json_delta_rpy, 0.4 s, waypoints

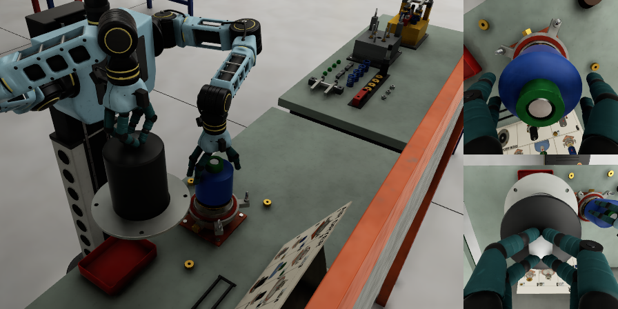R 419 -261 448, 0 0 -100, 1 100 0, 3, tips 18 -9 130, 19 10 128, -19 9 127, -19 -8 127. L 440 -2 204, 0 0 -100, 43 90 0, 112, tips 20 67 131, 19 -66 131, -19 -65 131, -19 65 131. Base. Camera 971 -743 953, -43 67 -61, 83 56 3

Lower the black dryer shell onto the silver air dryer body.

{"right": {"position": {"x": 2.8, "y": 71.0, "z": 3.5}, "rotation": {"roll": -0.3, "pitch": -0.1, "yaw": 0.9}, "grip": 0.00, "thumb": {"thumb_x": -4.1, "thumb_y": 16.0, "thumb_z": -8.5}, "index": {"index_x": 0.0, "index_y": -16.6, "index_z": -10.3}, "middle": {"middle_x": 0.0, "middle_y": -21.1, "middle_z": -13.0}, "ring": {"ring_x": 0.0, "ring_y": 21.3, "ring_z": -13.6}}, "left": {"position": {"x": 29.3, "y": 47.5, "z": 62.5}, "rotation": {"roll": -0.2, "pitch": -0.1, "yaw": -11.4}, "thumb": {"thumb_x": -1.0, "thumb_y": 0.0, "thumb_z": 0.0}, "index": {"index_x": 0.0, "index_y": -1.8, "index_z": -0.3}, "middle": {"middle_x": 0.0, "middle_y": -1.0, "middle_z": 0.0}, "ring": {"ring_x": 0.0, "ring_y": 1.1, "ring_z": -0.2}}, "base": {"forward": 0.1, "left": 0.0, "turn_left": 0.0}}
